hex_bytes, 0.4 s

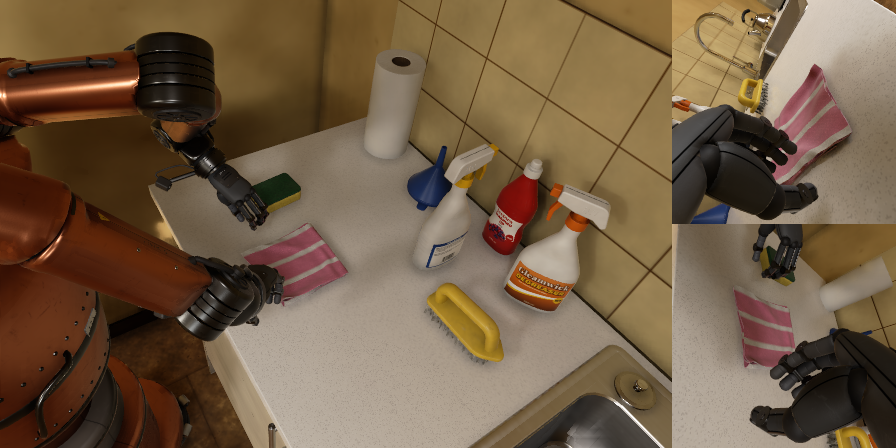R -64 649 421, 12 99 2, 22 -5 97, 27, tips 13 19 105, 18 59 105, 3 59 105, -11 59 102. L -114 718 666, 33 94 -4, -73 28 62, 29, tips 12 -19 105, 18 -60 105, 3 -60 105, -11 -61 103. Camera 768, 6 73 68, 100 -8 0

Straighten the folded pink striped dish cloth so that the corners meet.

7D2B799E274874144CA988008008008008008008008008008008008009506A985B6A4702908A41800800800800800800800800800800800800
